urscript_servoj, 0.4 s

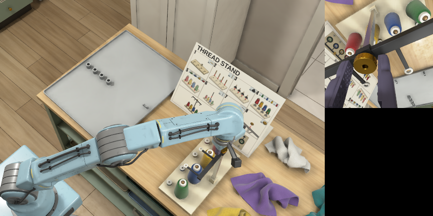R joints 49 48 22 52 -48 99 -136, 557 -416 300, -1 -1 -100, -97 26 0, 35. Torso joints 591. Base. Camera -21 -639 1464, 42 34 -84, 66 -75 2
servoj([0.8524, 0.8371, 0.3867, 0.9098, -0.8296, 1.7286, -2.3812])
rq_move(130)
set_torso([0.591])
set_base([0.000, 0.000, 0.0000])

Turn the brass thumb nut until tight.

servoj([0.8500, 0.8428, 0.3864, 0.8984, -0.8303, 1.7342, -2.3885])
rq_move(254)
set_base([0.000, 0.000, -0.0001])
